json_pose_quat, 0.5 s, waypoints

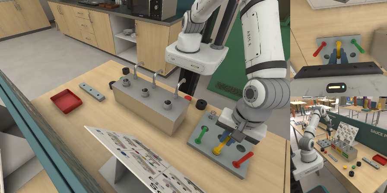R 562 399 124, 0 0 -100, 0 -100 0, 11. Base. Camera 903 322 556, -55 -46 -70, -63 78 -2
{"arm": {"position": [0.562, 0.399, 0.124], "rotation": [0.000, -1.000, 0.000, -0.001], "gripper": 0.011}, "base": [0.000, 0.000, 0.000]}

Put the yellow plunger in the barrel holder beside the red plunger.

{"arm": {"position": [0.562, 0.399, 0.117], "gripper": 0.000}}
